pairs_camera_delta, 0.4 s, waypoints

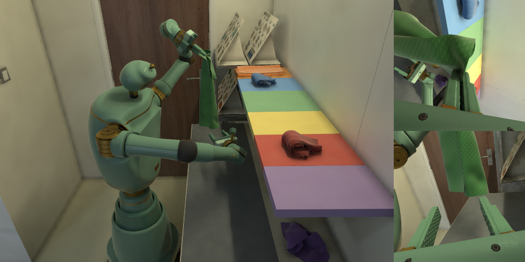R 103 15 1470, -36 -44 82, 93 -20 30, 60. L 30 -375 1413, 79 61 0, 44 -57 -69, 2. Base. Camera 1767, -3 -87 -49

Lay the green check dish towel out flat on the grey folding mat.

R: position x=-2 y=-3 z=+7 grip=+1 | L: position x=+0 y=+0 z=+0 rotation rx=+0.0 ry=+0.0 rz=+0.0 grip=+1 | base forward=+0 left=+0 turn_left=+0.0
